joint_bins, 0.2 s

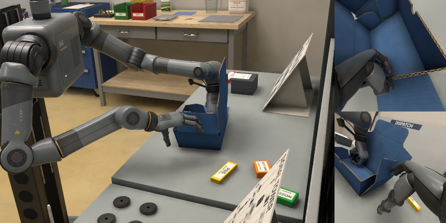R joints -7 31 -28 124 8 -37 29, 524 -112 887, 39 33 -86, 85 24 47, 96, tips 17 -14 121, 29 107 123, 6 108 124, -18 108 121. L joints 44 28 -39 71 59 -79 -48, 625 150 803, -1 34 -94, -16 93 33, 0, tips 14 -30 109, 24 -44 103, 6 -45 63, -14 -43 56. Torso joints 656. Base. Camera 616 -1233 1477, -12 91 -41, 99 10 -5

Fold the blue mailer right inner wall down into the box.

115 65 116 115 43 110 150 255 128 128 128 128 128 128 128 128 128 128 128 128 128 128 128 128 128 128 128 1 128 128 128 128 128 128 128 128 128 128 128 128 128 128 128 128
